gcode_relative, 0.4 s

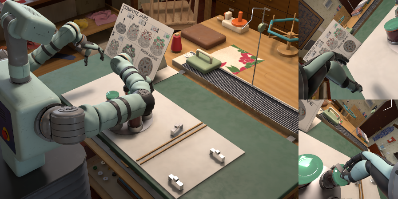R 560 24 134, 0 0 -100, 91 -41 0, 11, tips 13 26 105, 18 51 105, 3 49 106. L 508 341 175, 0 0 -100, -100 8 0, 72, tips 13 3 104, 18 -82 105, 4 -81 105. Base. Camera -345 -1130 1195, 50 63 -60, 77 -63 -1

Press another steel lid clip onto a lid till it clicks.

T1 G91 G1 X0.2 Y-0.2 Z-4.1 A0.0 B0.0 C0.0 S0.0
T2 G91 G1 X0.0 Y0.0 Z0.0 A0.0 B0.0 C0.0 S72.5
